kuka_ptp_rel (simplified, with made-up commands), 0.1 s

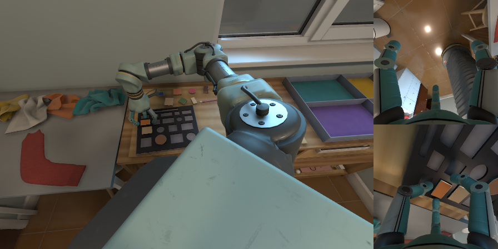R joints 70 49 -83 101 -134 100 65, 479 -270 39, -2 3 -100, -71 71 3, 49, tips 0 -15 146, 38 19 148, -34 20 148. L joints 131 70 -111 86 -131 139 -83, 425 511 343, 0 0 -100, 70 -71 0, 142, tips 0 82 147, 71 -41 147, -71 -41 147. Torso joints 355. Base. Head -53 55. Camera 68 -56 598, 34 -45 -82, -80 -60 0

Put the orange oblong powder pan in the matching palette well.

R: GRIP(30.8)
R: SET_index({index_x -3.6, index_y -0.6, index_z -0.6})
R: SET_middle({middle_x 2.3, middle_y -3.7, middle_z -0.7})
